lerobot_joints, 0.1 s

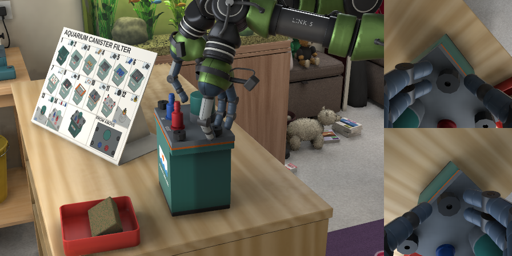R joints -14 25 76 -21 -75 -134, 669 -105 210, -9 11 -99, -85 50 13, 34, tips 0 -26 145, 12 25 146, -12 25 146. L joints -20 23 78 -32 -89 -105, 633 68 206, -3 -13 -99, 55 82 -13, 35, tips 0 27 145, 12 -25 146, -12 -25 146. Torso joints 845. Base. Camera 736 1124 672, -5 -91 -40, -100 6 -2
{"right_j1.pos": -13.7, "right_j2.pos": 25.1, "right_j3.pos": 75.7, "right_j4.pos": -21.5, "right_j5.pos": -74.7, "right_j6.pos": -133.5, "right_grip.pos": 27, "right_thumb_x.pos": 0.0, "right_thumb_y.pos": -26.4, "right_thumb_z.pos": 145.0, "right_index_x.pos": 11.5, "right_index_y.pos": 25.0, "right_index_z.pos": 146.2, "right_middle_x.pos": -11.5, "right_middle_y.pos": 24.8, "right_middle_z.pos": 146.4, "left_j1.pos": -20.2, "left_j2.pos": 23.3, "left_j3.pos": 77.7, "left_j4.pos": -31.5, "left_j5.pos": -89.1, "left_j6.pos": -105.0, "left_grip.pos": 28, "left_thumb_x.pos": 0.0, "left_thumb_y.pos": 26.6, "left_thumb_z.pos": 145.2, "left_index_x.pos": 11.5, "left_index_y.pos": -25.4, "left_index_z.pos": 146.2, "left_middle_x.pos": -11.5, "left_middle_y.pos": -25.1, "left_middle_z.pos": 146.2, "t1.pos": 845.1, "forward.pos": 0.0, "left.pos": 0.0, "turn_left.pos": 0.0}

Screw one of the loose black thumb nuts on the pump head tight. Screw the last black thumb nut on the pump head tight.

{"right_j1.pos": -11.3, "right_j2.pos": 23.9, "right_j3.pos": 77.3, "right_j4.pos": -4.9, "right_j5.pos": -67.3, "right_j6.pos": -165.9, "right_grip.pos": 27, "right_thumb_x.pos": 0.0, "right_thumb_y.pos": -26.2, "right_thumb_z.pos": 145.1, "right_index_x.pos": 11.5, "right_index_y.pos": 25.1, "right_index_z.pos": 146.2, "right_middle_x.pos": -11.5, "right_middle_y.pos": 24.5, "right_middle_z.pos": 146.4, "left_j1.pos": -20.8, "left_j2.pos": 27.4, "left_j3.pos": 71.6, "left_j4.pos": -33.7, "left_j5.pos": -103.9, "left_j6.pos": -78.3, "left_grip.pos": 27, "left_thumb_x.pos": 0.0, "left_thumb_y.pos": 26.3, "left_thumb_z.pos": 144.6, "left_index_x.pos": 11.5, "left_index_y.pos": -25.4, "left_index_z.pos": 146.2, "left_middle_x.pos": -11.5, "left_middle_y.pos": -25.2, "left_middle_z.pos": 146.2, "t1.pos": 845.0, "forward.pos": 0.1, "left.pos": 0.0, "turn_left.pos": 0.0}
